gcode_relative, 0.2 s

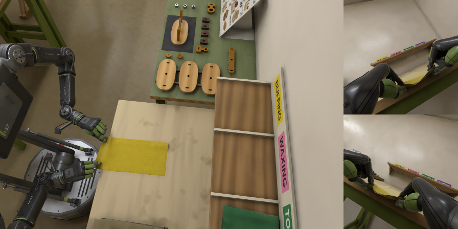R 384 -67 8, 71 43 -56, 57 10 81, 0, tips 15 40 126, 16 56 127, 6 43 70, -10 40 62, -21 40 56. L 384 49 10, 71 -42 -56, -58 9 -81, 0, tips 15 -39 125, 16 -52 126, 6 -43 72, -10 -40 64, -21 -40 57. Base. Camera 760 -387 1145, -6 47 -88, 99 12 -1

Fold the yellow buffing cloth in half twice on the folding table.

T1 M100 (middle) 0.0 0.0 -1.5
T1 M100 (ring) 0.1 0.0 -1.6
T2 G91 G1 X0.0 Y0.0 Z0.0 A0.0 B0.0 C0.0 S0.2
T2 M100 (middle) 0.0 -0.1 -2.3
T2 M100 (ring) 0.0 0.0 -2.6
